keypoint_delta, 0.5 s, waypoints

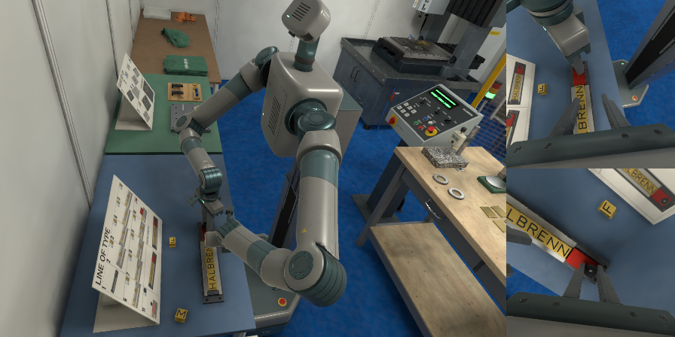R -39 1023 827, 0 100 0, -63 0 78, 28. L 19 970 706, -10 87 49, 98 0 19, 54. Camera 1910, 9 64 76, 99 -14 0

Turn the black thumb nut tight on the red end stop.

R501500500465500504536500499 L500500500
